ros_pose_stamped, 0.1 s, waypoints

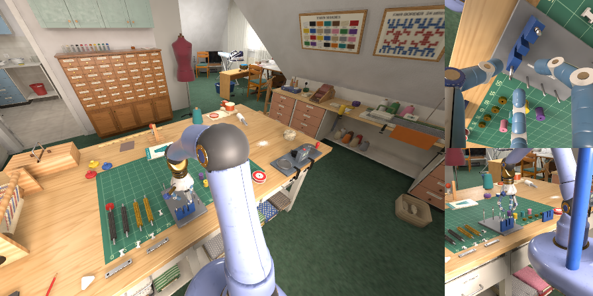R 487 8 137, 0 -1 -100, 100 7 0, 42, tips 0 -30 146, 25 15 146, -25 15 146. Camera 14 106 749, 68 -42 -60, -52 -85 0
pose: {position: {x: 0.4872, y: 0.0081, z: 0.1373}, orientation: {x: 0.683, y: 0.730, z: -0.004, w: 0.001}}
gripper: {position: 0.0424}
thumb: {thumb_x: 0.0000, thumb_y: -0.0295, thumb_z: 0.1465}
index: {index_x: 0.0251, index_y: 0.0149, index_z: 0.1462}
middle: {middle_x: -0.0249, middle_y: 0.0149, middle_z: 0.1464}

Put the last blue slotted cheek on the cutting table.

pose: {position: {x: 0.4907, y: 0.0235, z: 0.1173}, orientation: {x: 0.683, y: 0.731, z: -0.002, w: 0.000}}
gripper: {position: 0.0434}
thumb: {thumb_x: 0.0000, thumb_y: -0.0302, thumb_z: 0.1461}
index: {index_x: 0.0254, index_y: 0.0150, index_z: 0.1463}
middle: {middle_x: -0.0250, middle_y: 0.0148, middle_z: 0.1463}
